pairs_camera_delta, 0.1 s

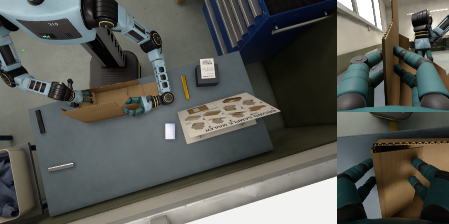R -463 -64 1058, 9 11 99, 97 -22 -7, 61, tips 18 -38 131, 19 39 131, -19 38 131, -19 -38 131. L -212 -17 947, -92 24 -32, -32 -92 23, 0, tips 19 6 131, 19 -8 131, -19 -6 131, -19 7 130. Base. Camera 1110, 0 -13 -99

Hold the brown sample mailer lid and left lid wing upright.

R: position x=+1 y=+3 z=+3 rotation rx=-0.7 ry=-3.2 rz=+0.2 grip=-1 index index_x=+0 index_y=+0 index_z=+0 middle middle_x=+0 middle_y=+0 middle_z=+1 ring ring_x=+0 ring_y=+0 ring_z=+0 | L: position x=+0 y=+1 z=+2 rotation rx=-0.1 ry=+0.2 rz=-0.1 thumb thumb_x=+0 thumb_y=-8 thumb_z=-3 index index_x=+0 index_y=+21 index_z=-12 middle middle_x=+0 middle_y=+17 middle_z=-9 ring ring_x=+0 ring_y=-19 ring_z=-10 | base forward=+0 left=+0 turn_left=+0.0
